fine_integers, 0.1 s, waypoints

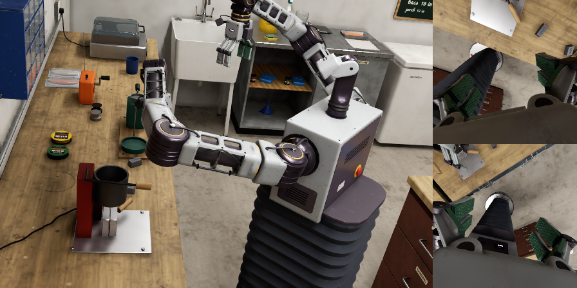R 430 15 624, 0 0 -100, 0 -100 0, 112. L 554 217 362, -14 -10 -98, 98 -14 -13, 112. Camera -470 1454 1231, 47 -74 -49, -79 -59 14
42963,1452,62449,31390,-12,-28,11191,55362,21671,36165,-23409,-20509,2768,11199

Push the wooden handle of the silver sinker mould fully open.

42965,1413,62521,31408,-11,-14,11194,56954,20796,36233,-21981,-21435,958,11200
